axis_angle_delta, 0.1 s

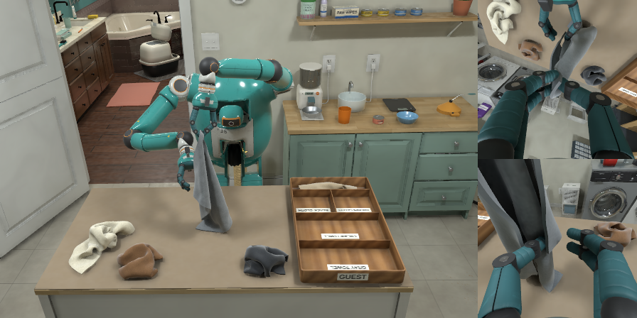R 583 -138 997, 90 21 -38, 22 -97 0, 27, tips 0 -22 146, 12 22 146, -12 21 146. L 573 -93 1206, 34 -16 -93, -21 95 -24, 0, tips 0 6 143, 12 -6 145, -12 -7 145. Base. Camera 1977 69 1878, -87 -2 -48, 0 100 -3

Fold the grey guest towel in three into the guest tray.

right position: 0.1 0.2 0.0; gripper: 2.1; thumb: 0.0 0.6 -0.2; index: 0.0 -0.3 -0.1; middle: 0.0 -0.3 -0.1
left position: 0.0 0.0 0.0; rotation: 0.84 -0.47 -0.27 0.2; thumb: 0.0 -1.8 -1.0; index: 0.0 1.3 -0.7; middle: 0.0 1.5 -0.7
base: 0.0 0.0 0.0
